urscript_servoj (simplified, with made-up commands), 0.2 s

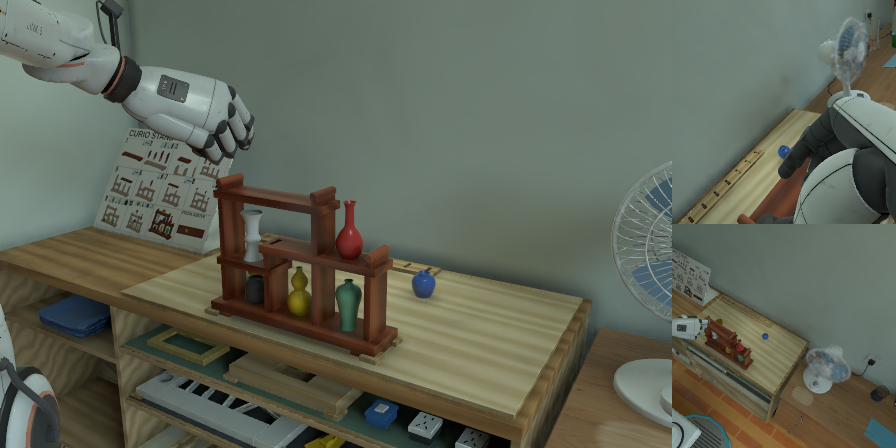R joints -38 -16 114 -80 72 126, 580 172 335, 72 28 -64, 37 -93 0, 28, tips 21 32 176, 21 101 178, 9 62 106, -14 58 94, -31 55 84. Torso joints 395. Base. Camera -153 -505 475, 82 51 -28, 53 -85 0
servoj([-0.6716, -0.2854, 1.9973, -1.3880, 1.2561, 2.1953])
rq_move(202)
set_thumb([0.021, 0.032, 0.176])
set_index([0.021, 0.101, 0.178])
set_middle([0.009, 0.062, 0.106])
set_ring([-0.014, 0.058, 0.094])
set_little([-0.031, 0.055, 0.084])
set_torso([0.395])
set_base([0.000, 0.000, 0.0000])

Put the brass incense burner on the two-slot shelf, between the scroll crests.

servoj([-0.6540, -0.1714, 1.8065, -1.2822, 1.3421, 1.9384])
rq_move(178)
set_thumb([0.021, 0.023, 0.176])
set_index([0.021, 0.110, 0.178])
set_middle([0.009, 0.062, 0.105])
set_little([-0.030, 0.055, 0.084])
